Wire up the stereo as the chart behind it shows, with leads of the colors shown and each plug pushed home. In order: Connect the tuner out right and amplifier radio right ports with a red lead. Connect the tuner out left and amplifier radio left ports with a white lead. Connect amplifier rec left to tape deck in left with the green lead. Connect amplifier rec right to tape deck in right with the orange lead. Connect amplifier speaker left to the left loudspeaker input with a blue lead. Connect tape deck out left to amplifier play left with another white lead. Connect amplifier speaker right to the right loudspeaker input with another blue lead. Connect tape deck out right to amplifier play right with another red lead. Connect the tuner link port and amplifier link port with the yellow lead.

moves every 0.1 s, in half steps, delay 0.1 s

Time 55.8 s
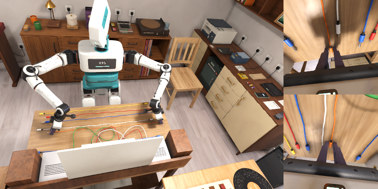C545 R384784415459591491521500402019e356693462 L585784458542590509480499598019e578698520

hold
R500504500500500500481 L501502502500500500481
hold
hold
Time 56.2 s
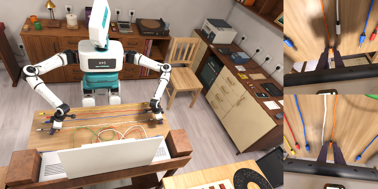C545 R384784415459591491521500402019e356693462 L585784458542590509480500598019e579698520

L500502500
hold
hold
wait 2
R503490498 L497486502
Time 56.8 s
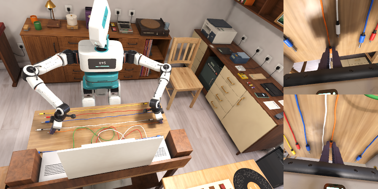C545 R384784416459591491521500402010e356693462 L585784459542590509480500598010e579698520

R508472498 L490466503
R512452500500498500500 L480444504500502500500
R513442499502496499500 L465434503498506501500
R518438488500486500500 L438442491497514502500
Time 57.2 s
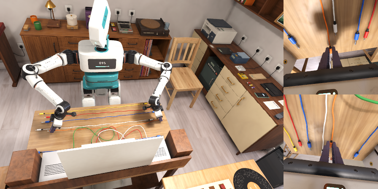C545 R386777415459591491522500402010e355690462 L582776459542591508481500598010e579696521

R522442478500478500500 L411458476496522505500e488478482
R523462471499472498500 L399478462494530506500e480480468
R517484470499468498500 L398494456492534507500e478490464
R515496469499468498500 L395502455490534508500e478498464
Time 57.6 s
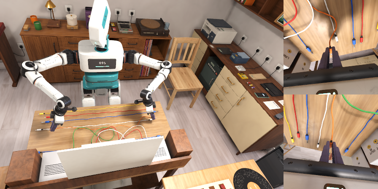C545 R390767410463591484538499408010e356686463 L563768454540592496500504600010e577691519

R515498469498468497500 L394502458490534508500e475498464
R514498467496468497500 L393500459490536506500e471496461
R515498469496468497500 L392498457490536506500e469494460
R516498471499468498500 L392500457490536508500
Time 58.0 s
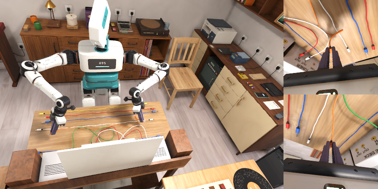C545 R393766403469591474560497420010e355686464 L540768444533592480526512596010e571690510

R516498471499466498500 L392500457490538508500
R516500471499466498500 L395500460490538508500
R517500472498468497500 L397498463490536508500e465502467
R518500474498468497500 L396500462490536508500e463504466
